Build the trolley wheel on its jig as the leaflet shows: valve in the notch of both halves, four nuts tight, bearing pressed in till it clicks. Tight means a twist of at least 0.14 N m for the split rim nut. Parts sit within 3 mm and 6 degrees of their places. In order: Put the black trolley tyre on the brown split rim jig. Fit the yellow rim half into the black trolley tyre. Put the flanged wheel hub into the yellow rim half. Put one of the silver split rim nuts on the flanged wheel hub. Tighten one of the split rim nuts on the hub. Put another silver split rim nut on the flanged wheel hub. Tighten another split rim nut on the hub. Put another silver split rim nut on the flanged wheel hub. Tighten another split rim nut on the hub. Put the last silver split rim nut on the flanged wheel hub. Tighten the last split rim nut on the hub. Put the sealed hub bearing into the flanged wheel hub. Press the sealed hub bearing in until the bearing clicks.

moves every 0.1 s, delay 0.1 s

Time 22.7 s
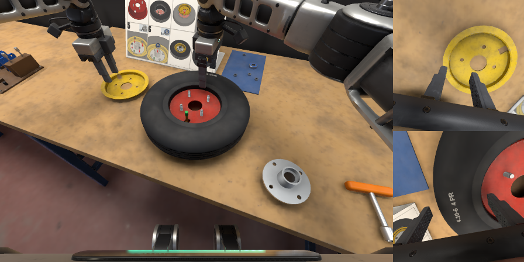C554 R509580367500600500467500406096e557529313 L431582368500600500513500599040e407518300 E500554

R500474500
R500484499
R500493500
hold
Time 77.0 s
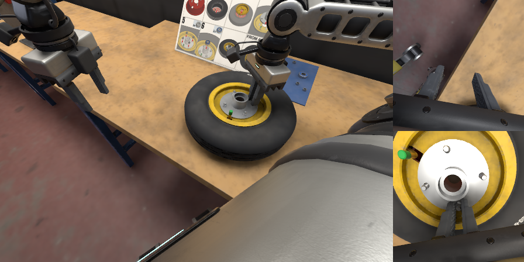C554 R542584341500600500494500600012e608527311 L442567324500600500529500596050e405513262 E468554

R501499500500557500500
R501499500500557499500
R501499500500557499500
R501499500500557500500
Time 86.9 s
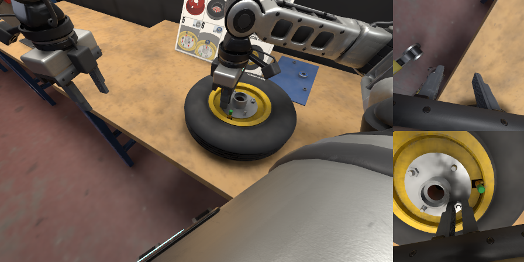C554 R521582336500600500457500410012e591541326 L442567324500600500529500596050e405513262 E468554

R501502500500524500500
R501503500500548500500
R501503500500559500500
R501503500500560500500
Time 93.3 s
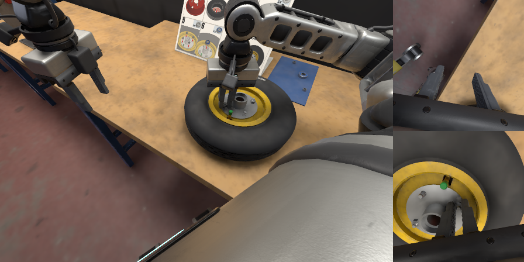C554 R521584336500600500402500520012e591543326 L442567324500600500529500596050e405513262 E468554

R501500501500559500500
R501500500500559500500
R501500500500559500500e501498500
R501500500500559500500
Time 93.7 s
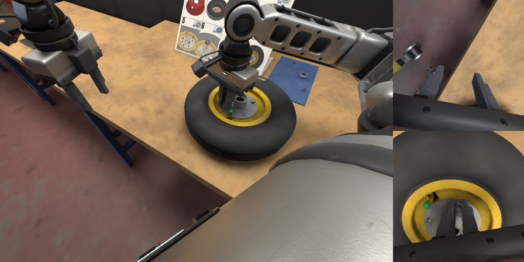C554 R521584336500600500443500582012e591543325 L442567324500600500529500596050e405513262 E468554

R501500500500559500500
R501500500499559500500
R501500500499559500500
R501500500500559500500
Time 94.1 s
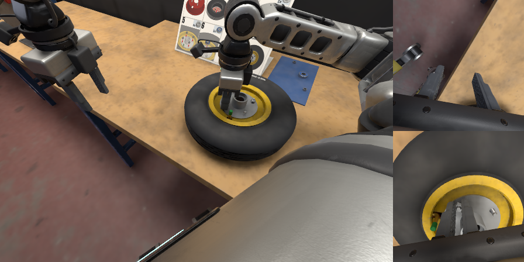C554 R521584336499600500536500593012e591543325 L442567324500600500529500596050e405513262 E468554

R501500500500559500500
R501500500499559500500
R501500500499559500500
R501500499500559500500
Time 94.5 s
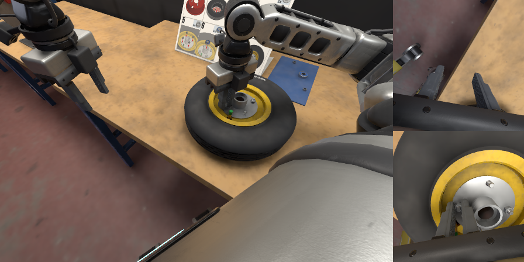C554 R521584336500600500595500532012e591544325 L442567324500600500529500596050e405513262 E468554

R501500499500559500500e500498500
R501500499500559500500
R501500499500559500500
R500500499500555500500
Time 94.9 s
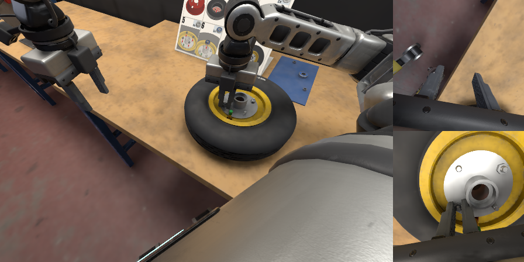C554 R521584336500600500585500448012e591544325 L442567324500600500529500596050e405513262 E468554

R500500500499535500500
hold
R500500500500502500500
hold
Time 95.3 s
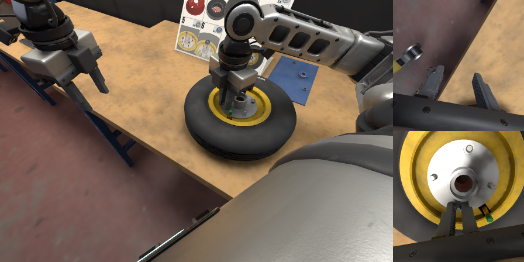C554 R521584336500600500556500417012e590545325 L442567324500600500529500596050e405513262 E468554

hold
R500499500500476500515
R500498500500451500505
R500497500500441500500
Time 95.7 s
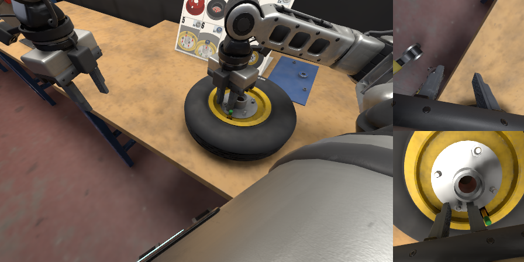C554 R521583336500600500581500441017e590544325 L442567324500600500529500596050e405513262 E468554

R500497500500441500500
R500499500500441500500
R500500500500441500500
R500500500500441500500
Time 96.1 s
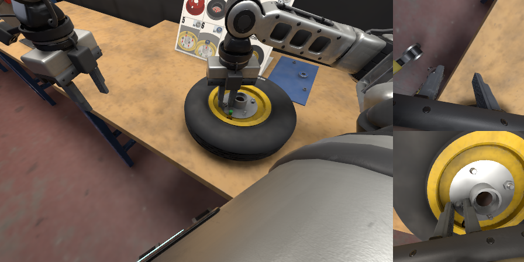C554 R521583336500600500597500525017e590544326 L442567324500600500529500596050e405513262 E468554

R500500500500441500500
R500500500500442500500
R500500500500442500500e502496500
R500500500500441500500
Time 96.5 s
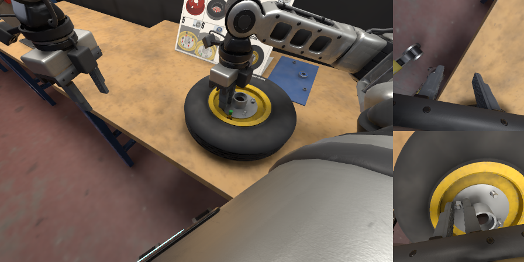C554 R521583336500600500544500590017e591543326 L442567324500600500529500596050e405513262 E468554

R500500500500441500500
R500500500500441500500
R500500500500441500500
R500500500501441500500
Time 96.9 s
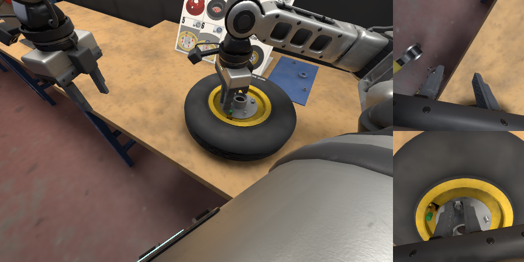C554 R521583336500600500459500591017e591543326 L442567324500600500529500596050e405513262 E468554

R500500500501441500500
R501500500500441500500
R501500500500441500500
R500500500500441500500
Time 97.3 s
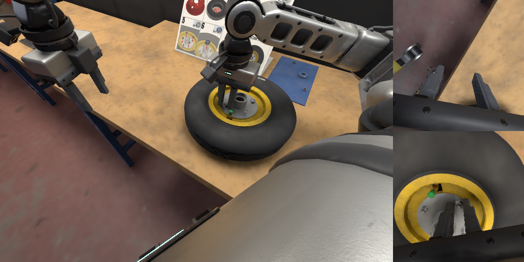C554 R521583336500600500407500538017e591543326 L442567324500600500529500596050e405513262 E468554

R500500500500441500500
R500501500500441500500
R500502500500441500500e501497500
R500502500500441500500
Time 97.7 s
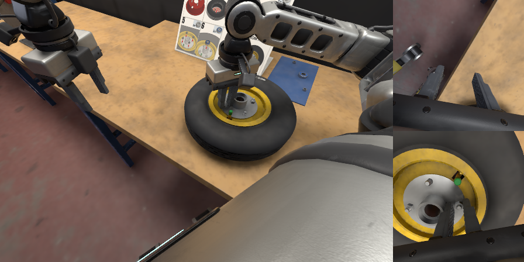C554 R521583336500600500412500453017e591542326 L442567324500600500529500596050e405513262 E468554

R500502500500446500500
R500502500500466500500
R500501500500487500500
hold
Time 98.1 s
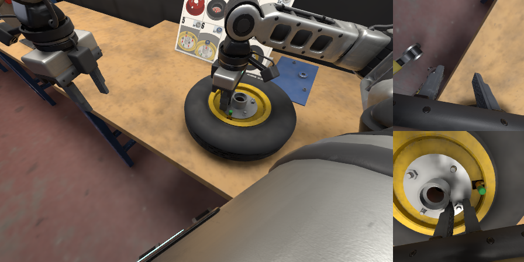C554 R521584336500600500457500410017e591542326 L442567324500600500529500596050e405513262 E468554

hold
R500500500500524500483
R500500500500549500500
R500500501500559500500
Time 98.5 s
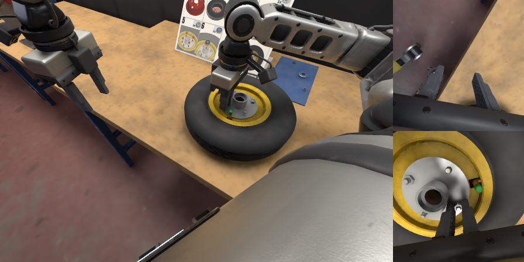C554 R521584336500600500429500430012e591542326 L442567324500600500529500596050e405513262 E468554

R500500501500559500500
R500500501500559500500
R500500501501559500500
R501500501501559500500e500498500
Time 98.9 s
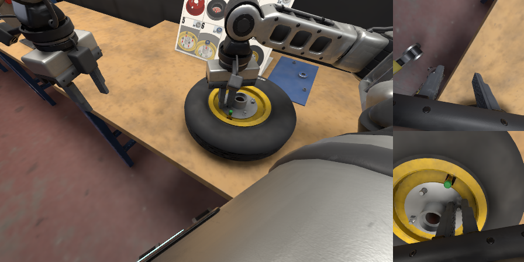C554 R521584336500600500400500509012e591543326 L442567324500600500529500596050e405513262 E468554

R501500501500559500500
R501500501500559500500
R501500501500559499500
R501500501500559499500
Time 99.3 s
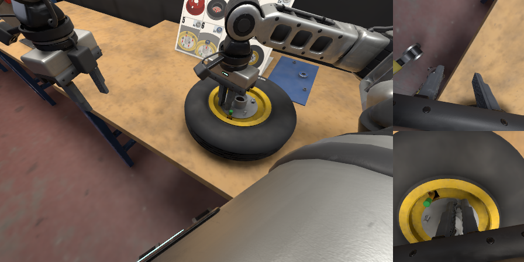C554 R521584336499600500434500575012e591543325 L442567324500600500529500596050e405513262 E468554

R501500500500559500500
R502500500500559500500
R502500500500559500500
R502500500500559499500
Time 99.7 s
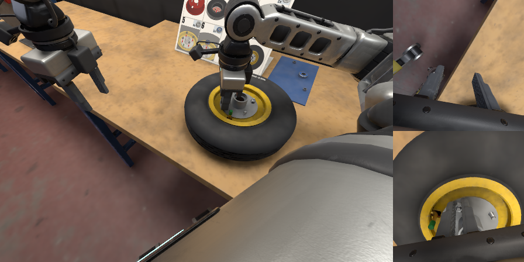C554 R521584336499600500526500596012e591544325 L442567324500600500529500596050e405513262 E468554

R502500500499559499500
R501500499499559500500e500498500
R501499499500559500500
R501499499500559500500
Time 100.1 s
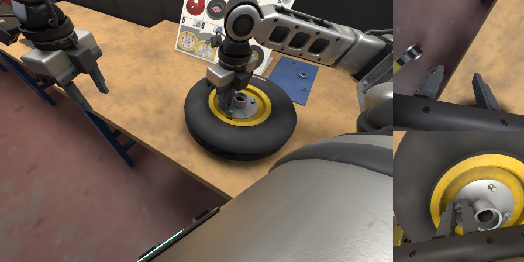C554 R521584336500600500591500542012e591544325 L442567324500600500529500596050e405513262 E468554

R501499499500559500500
R501499499500559500500
R501499499500558500500
R501499499500558500500
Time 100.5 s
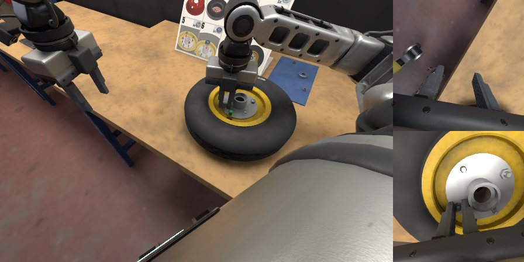C554 R521584336500600500590500457012e590545325 L442567324500600500529500596050e405513262 E468554

R500499499500555500500
R500499499500535500500
R500499499500513500500
hold
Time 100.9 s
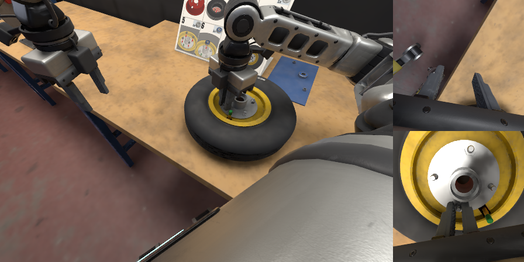C554 R521584336500600500556500417012e590546325 L442567324500600500529500596050e405513262 E468554

hold
R500498499500475500514
R500497499500451500505
R500497500500442500500
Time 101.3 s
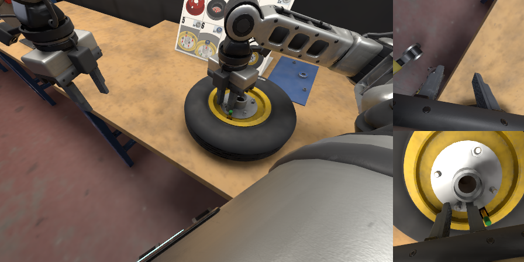C554 R521583336500600500581500441023e590545325 L442567324500600500529500596050e405513262 E468554

R500498500500441500500
R500499500500441500500
R500500500500441500500e502495500
R500500500500441499500
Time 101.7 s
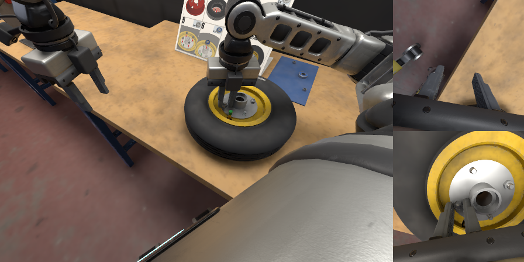C554 R521583336500600500597500524017e591544325 L442567324500600500529500596050e405513262 E468554

R500500500500441499500
R500500500500441500500
R500500500500441500500
R500500500500441500500
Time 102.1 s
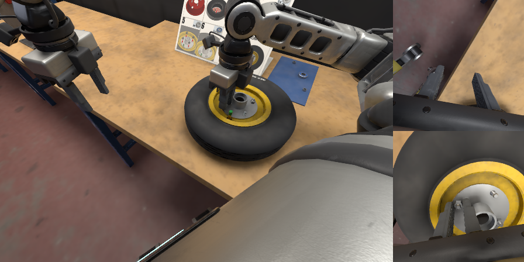C554 R521583336500600500544500590017e591543325 L442567324500600500529500596050e405513262 E468554

R500500500500441500500
R500500501500441500500
R500500500500441500500
R500500500500441500500
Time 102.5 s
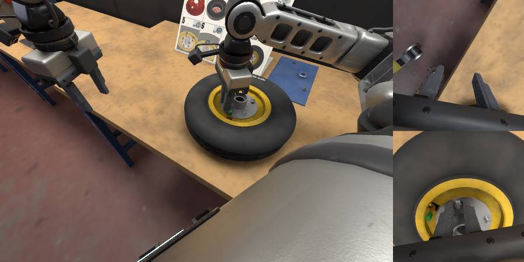C554 R521583336500600500459500591017e591543325 L442567324500600500529500596050e405513262 E468554

R500500500500441500500
R500500500500442500500
R500500500500442500500
R500500500501441500500
